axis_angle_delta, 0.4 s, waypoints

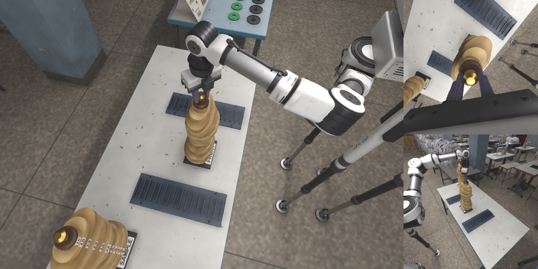R 724 218 433, 0 0 -100, -69 -72 0, 29. Base. Camera 605 687 1057, 11 -47 -88, -97 -25 1

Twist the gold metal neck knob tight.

position: 0.0 0.0 0.0; rotation: 0.00 0.00 -1.00 31.6; gripper: 0.0
base: 0.0 0.0 0.0
